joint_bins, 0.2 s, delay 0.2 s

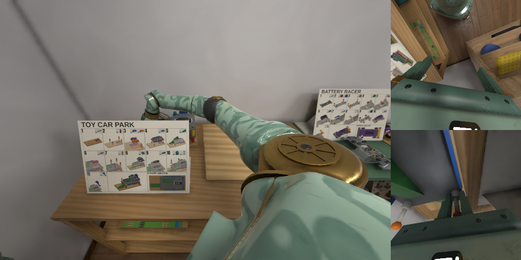R joints 84 44 -77 59 -116 81 131, 660 -354 90, 26 20 -94, -62 79 0, 19. L joints 124 40 -97 124 143 -105 115, 387 138 263, -1 -1 -100, -1 100 -1, 110. Torso joints 276. Base. Head -54 39. Camera 142 -70 543, 46 -63 -62, -81 -59 0

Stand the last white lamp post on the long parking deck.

128 129 128 129 128 128 128 68 128 128 128 128 128 128 128 255 128 128 128 128 128 128
